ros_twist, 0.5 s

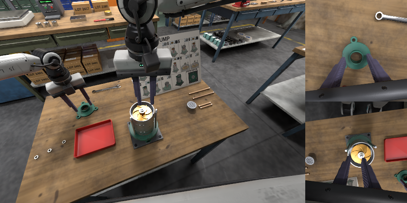R 398 -17 213, 1 0 -100, 4 100 0, 30. L 549 301 40, 0 0 -100, 49 -87 0, 59. Base. Head -7 50. Camera 146 -9 511, 63 -8 -77, -12 -99 0

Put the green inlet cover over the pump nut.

right_twist: {linear: {x: 0.037, y: -0.086, z: -0.002}, angular: {x: 0.00, y: 0.00, z: 1.39}}
right_gripper: {position: 0.037}
left_twist: {linear: {x: 0.000, y: -0.001, z: -0.031}, angular: {x: 0.00, y: 0.00, z: 0.00}}
left_gripper: {position: 0.054}
cmd_vel: {linear: {x: 0.000, y: 0.000}, angular: {z: 0.000}}
head: {pan: 0.00, tilt: 0.00}
